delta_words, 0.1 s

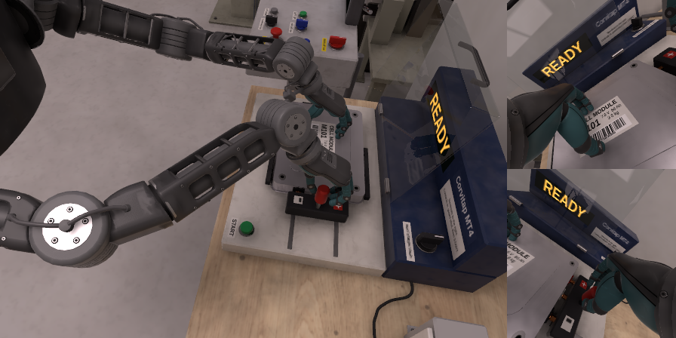R 173 615 420, 1 100 -1, 99 -1 -16, 26, tips 15 27 124, 21 67 125, 4 68 125, -12 67 122. L 209 661 637, 1 100 0, -99 1 15, 63, tips 15 -7 124, 21 -85 125, 4 -85 125, -12 -86 122. Base. Camera 710, 3 79 61, 100 -4 0

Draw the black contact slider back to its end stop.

R left 1 close 8t500510497i500494498m500498499r500497500 L left 1 down 5 tipaway 0 close 1t500498500i500500501m500499501r500500500 B500500500
